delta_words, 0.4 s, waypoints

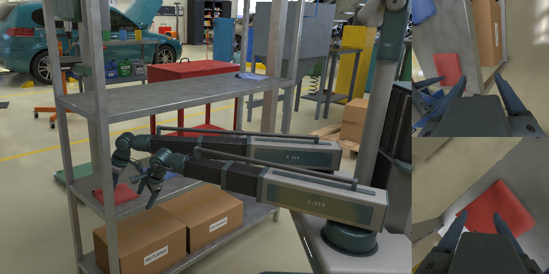R -371 689 1194, -32 95 2, 8 0 100, 57. L -218 669 1114, -35 87 36, 56 50 -66, 62. Camera 1280, 1 34 94, 100 -3 0

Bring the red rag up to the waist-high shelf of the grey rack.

R left 4 down 15 near 7 tipnear 1 ccw 1 tipright 19 L down 1
